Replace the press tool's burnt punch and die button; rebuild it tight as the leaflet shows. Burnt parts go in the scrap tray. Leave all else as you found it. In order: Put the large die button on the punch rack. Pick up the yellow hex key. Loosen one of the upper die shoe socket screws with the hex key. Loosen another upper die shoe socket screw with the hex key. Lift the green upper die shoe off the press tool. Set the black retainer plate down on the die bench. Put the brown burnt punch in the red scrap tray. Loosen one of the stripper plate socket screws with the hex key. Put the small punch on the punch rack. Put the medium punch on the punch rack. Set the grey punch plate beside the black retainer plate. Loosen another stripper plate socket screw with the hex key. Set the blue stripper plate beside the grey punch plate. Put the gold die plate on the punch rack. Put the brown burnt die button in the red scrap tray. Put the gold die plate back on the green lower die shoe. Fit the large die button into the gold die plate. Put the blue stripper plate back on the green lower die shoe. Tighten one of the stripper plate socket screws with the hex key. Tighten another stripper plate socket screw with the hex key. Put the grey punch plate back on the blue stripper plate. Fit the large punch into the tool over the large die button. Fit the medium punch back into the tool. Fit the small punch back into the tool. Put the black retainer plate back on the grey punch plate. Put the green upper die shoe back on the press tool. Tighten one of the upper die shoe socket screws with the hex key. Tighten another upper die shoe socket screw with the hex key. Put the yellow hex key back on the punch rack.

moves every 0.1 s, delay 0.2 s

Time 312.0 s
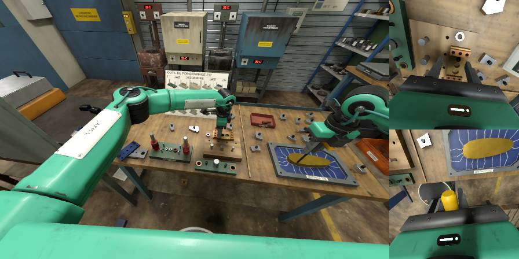C546 R609603319500600500600500493019e663552243 L532632373500600500514500599056e448561335 E503546

L454474483
L453474483499500501493e455482493
L452476483e455482490
L452480482
L450488481
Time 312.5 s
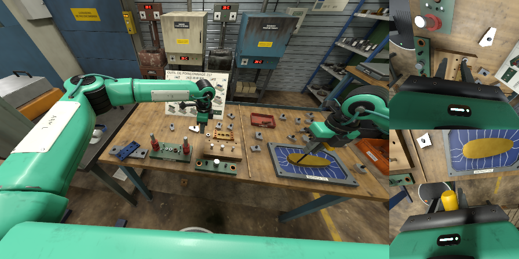C546 R609603319500600500600500493019e663552243 L508619364500600500514500599034e421551333 E503546

L450498482
L455516484
L465533487
L474543490
L480547492500500500500e486521494
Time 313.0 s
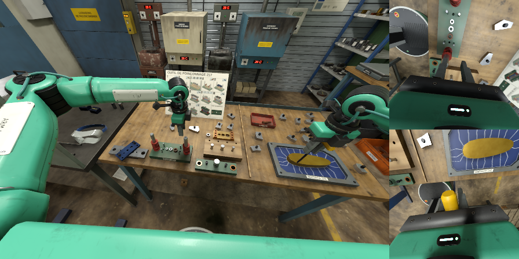C546 R610603319500600500600500493019e664552243 L484616355500600500514500599034e397548325 E503546

L486542494
L492533496
L496519497
hold
L499499499
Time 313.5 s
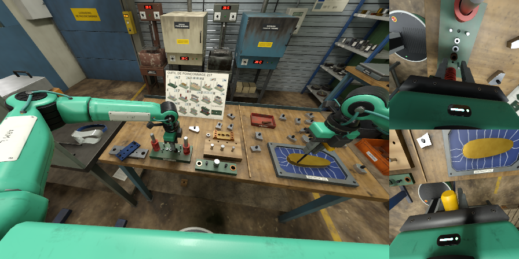C546 R610603319500600500600500493019e664552243 L474639352500600500514500599034e390559322 E503546

hold
hold
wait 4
L500511500
L501521500
L501518499
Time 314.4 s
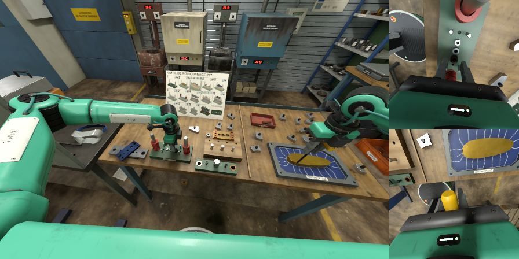C546 R610603319500600500600500493019e663552243 L474640352500600500514500599034e390560322 E503546

L500509499
L499503499
hold
hold
L499499499500501499466
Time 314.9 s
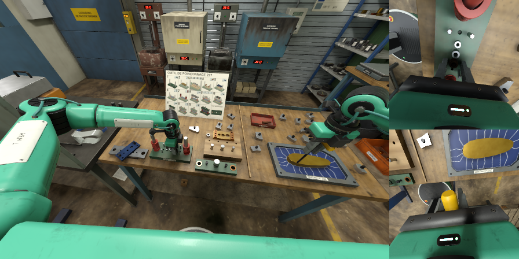C546 R610603319500600500600500493019e663552243 L475647352500600500514500599034e391564323 E503546

hold
L499499499500500500500
hold
hold
L499496499
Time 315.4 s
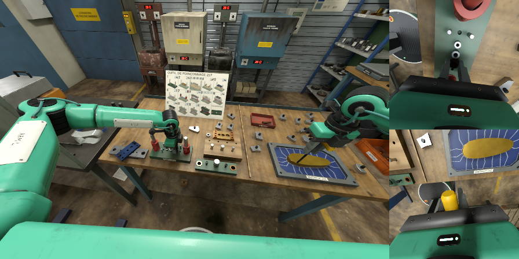C546 R610603319500600500600500493019e664552243 L475647352500600500515500599021e391564323 E503546

L499492499
L499483499
L499477499
L499483499
hold
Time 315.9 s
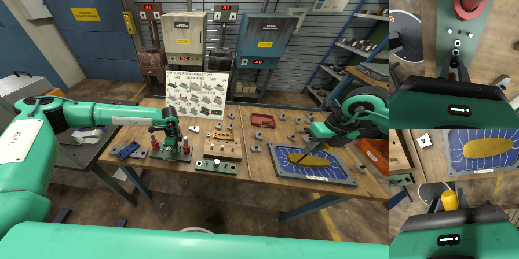C546 R610603319500600500600500493019e664552243 L475643352500600500515500599021e391562322 E503546

hold
hold
hold
Re500500502 L499480499e499488500
L499461499e497478498
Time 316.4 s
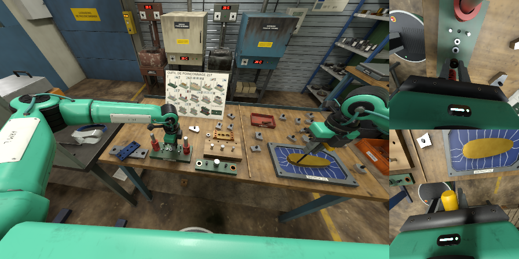C546 R610603319500600500600500493019e663552243 L475640352500600500515500599021e390561322 E503546

L498452499
L498454499
L499454499
L499458499
L499473499
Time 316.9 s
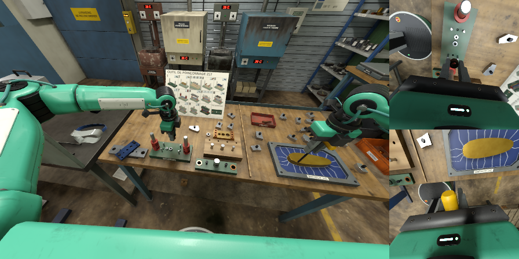C546 R610602319500600500600500493019e663552243 L474618352501600500514500599021e388550321 E503546

hold
L499499499
hold
hold
B503499493
B508496481
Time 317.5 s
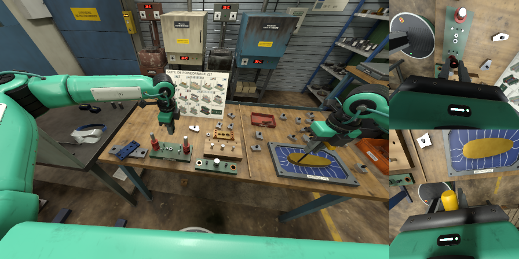C546 R610602319500600500600500493019e664552243 L475609352500600499514500599021e388545320 E503546

B513492468
B518489456
B522487444
L501499499 B526484435
B528482429
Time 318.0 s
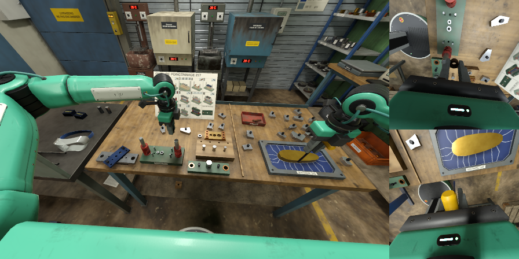C546 R610602319500600500600500493019e664552244 L475609352501600500514500599021e389545320 E503546

B529482425
B529482424
B530482425
B528482429
B525484435
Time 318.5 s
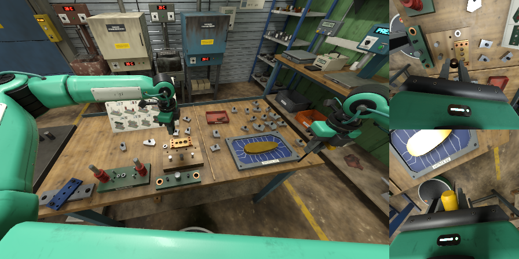C546 R610602319500600500600500493019e664552243 L475609352500600499515501599021e388545320 E503546

B521487446
B518490456
B513493468
B507496482
hold
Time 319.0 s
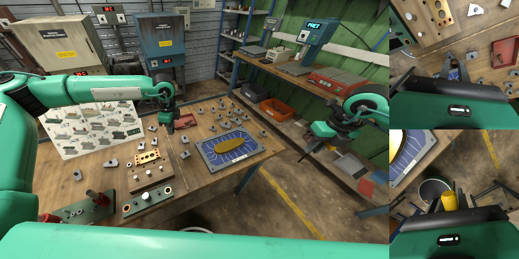C546 R609602319500600500600500493019e663552242 L474609351500600499515501599021e387545319 E503546

hold
hold
hold
hold
L497501515500496500500
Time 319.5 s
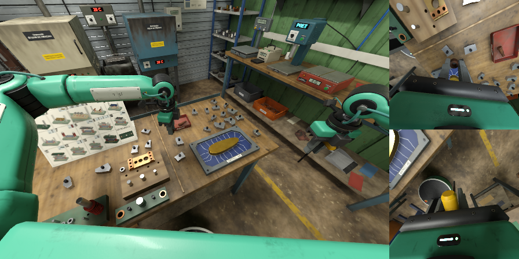C546 R610602319500600501600500493019e664552243 L474609352501600500514500599021e388545320 E503546

L493504530500491500500
L491513538500489500500
L491522540501488500500
L492526541501488500500
L492527541501488500500
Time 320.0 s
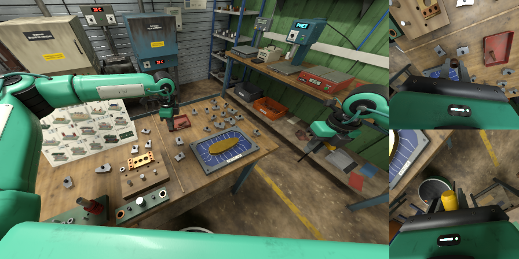C546 R610602319500600500600500493019e664552243 L472612362500600499504501600021e390547322 E503546

L492527541501488500500
L491527542501488500500e520514510
L491527542501488500500
L492527541501488500500
L492531538501489500500
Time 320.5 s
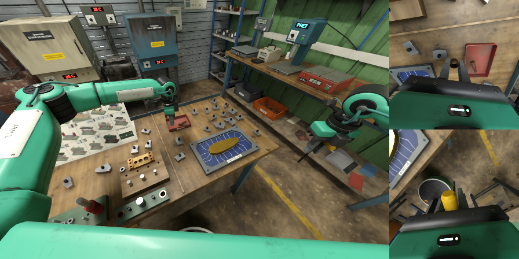C546 R610602319500600500600500493019e664552243 L468627385500600499482501598021e398555326 E503546

L493533533501490500500
L496533520
L498530507501498500500
L499522500
L499514498
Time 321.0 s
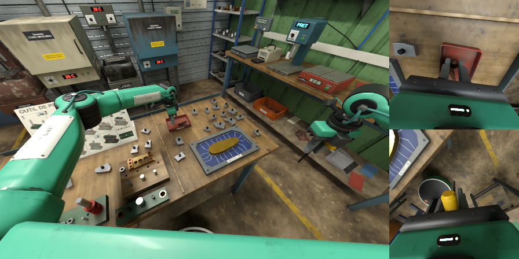C546 R610602319500600500600500493019e663552242 L464643403500600499465501594021e410566330 E503546

L499509498501500500500
L499507499
hold
hold
hold
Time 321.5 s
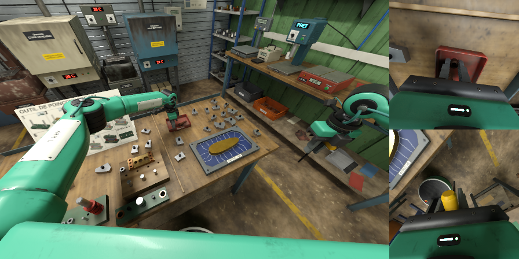C546 R610602319500600500600500493019e663552243 L464651403500600500464500593021e412570331 E503546

L499503499500500500515
L499503499500500500512
hold
hold
hold
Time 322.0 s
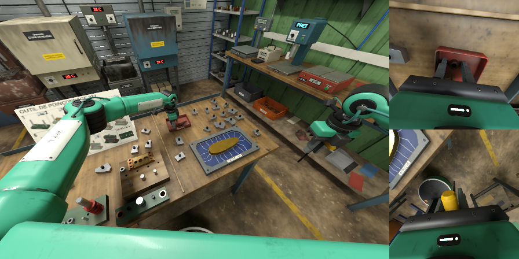C546 R610602319500600500600500493019e663552243 L464652403500600500464500593032e412570331 E503546

hold
hold
hold
L501500499
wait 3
L500494499
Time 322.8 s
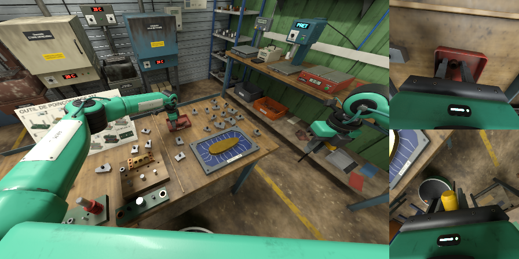C546 R610602319500600500600500493019e664552243 L465652403500600500464500593033e412570331 E503546

L500485498
L500469495500501500500
L502456490500504500500
L507454478500508500500
L512461466500512500500
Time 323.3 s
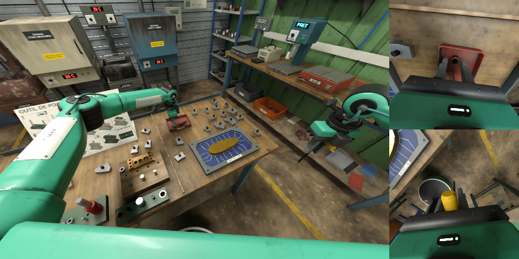C546 R610602319500600500600500493019e663552242 L465643402500600500466500594033e410567330 E503546

L515465461499514500500
L516465460499514500500e489477495
L516466460499514500500
L516466460500515500500
L515466460499515499500
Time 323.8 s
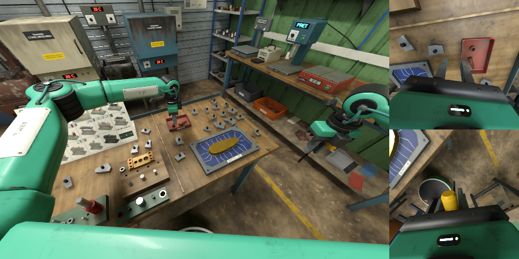C546 R610602319500600500600500493019e664552243 L473623384500600500487500599033e402554328 E503546

L515468461499514499500
L512481467499512500500
L509495476500509500500
L504501487499505500500
hold
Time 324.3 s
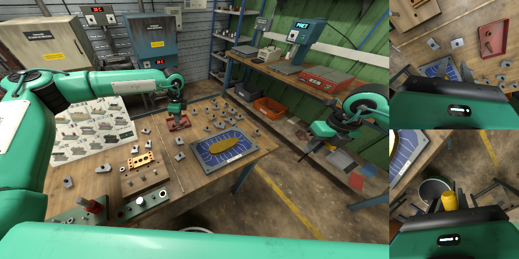C546 R610602319500600500600500493019e663552243 L481609366500600500512500599033e398546326 E503546

hold
hold
hold
B497501506
B492504519
L498499498 B487507533
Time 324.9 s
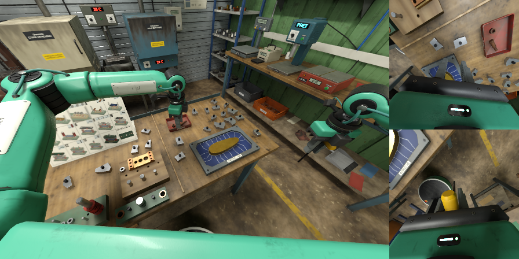C546 R610602319500600500600500493019e663552243 L482610364500600500515500599033e398546326 E503546

B482509545
B477511555
B473513565
B471513571
B470514575
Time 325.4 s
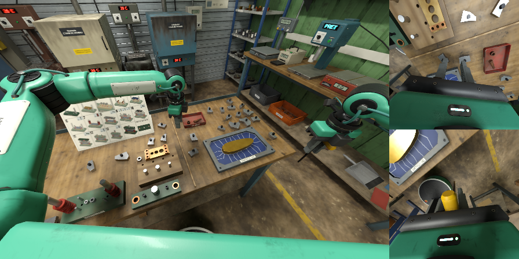C546 R609602318500600500600500493019e663552242 L482610364500600499515501599033e398546325 E503546

B469514577
B469514575
B471513570
B474512564
R500499499 B478511556
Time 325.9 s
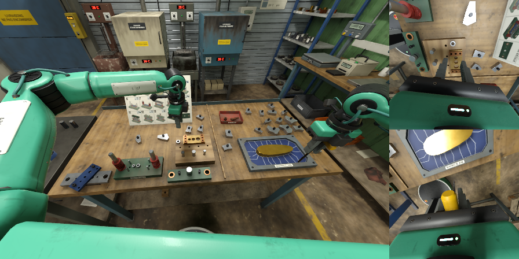C546 R610602319500600500600500493019e664552243 L482610364500600499515501599033e399546325 E503546

B482509545
B487506532
B493503518
hold
hold
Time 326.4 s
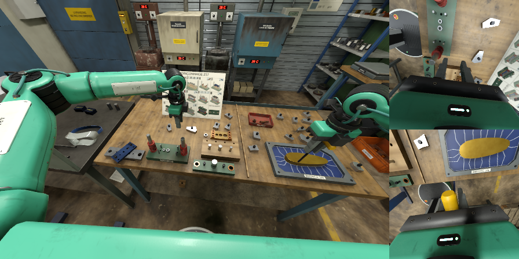C546 R610602319500600500600500493019e664552243 L482610364500600500515500599033e399546326 E503546

hold
hold
hold
hold
hold
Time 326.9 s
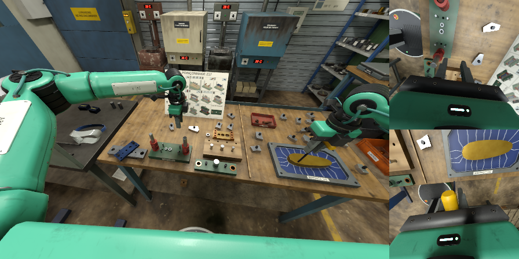C546 R610602319500600500600500493019e663552243 L482610364500600499515501599033e398546325 E503546

hold
L515497502500500500508
L531497504500500500517
L542505505
L544514506500500500509
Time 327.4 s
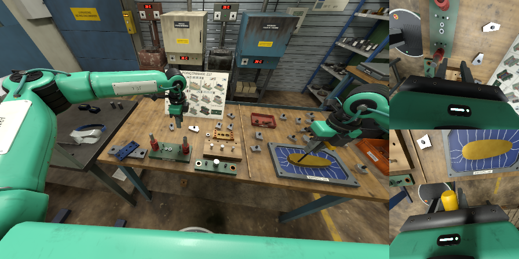C546 R610602319500600500600500493019e664552243 L484610365500600500515500599039e401546327 E503546

L544518507
L544518507501500499509
L544518507
L544519506
L544519506
